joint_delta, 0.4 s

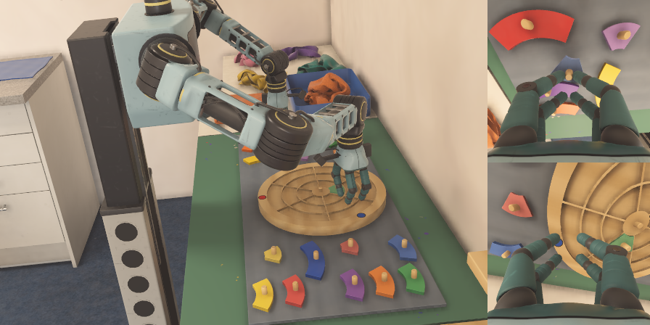R joints 62 36 -84 94 -113 81 134, 460 -127 93, 0 1 -100, -26 96 0, 23, tips 19 -20 131, 19 19 131, -19 19 131, -19 -19 132. L joints 47 84 -82 120 -113 63 -57, 332 352 74, 0 0 -100, -14 -99 0, 9, tips 19 13 131, 19 -13 132, -19 -9 130, -19 10 130. Torso joints 791. Base. Camera 218 -1324 812, -1 89 -45, 99 -4 -10

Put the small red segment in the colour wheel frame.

R470644503530510444474499t500500500i500500500m500500500r500500500 L500499500499500500500491t500495499i500508497m500505498r500495498 B500500500
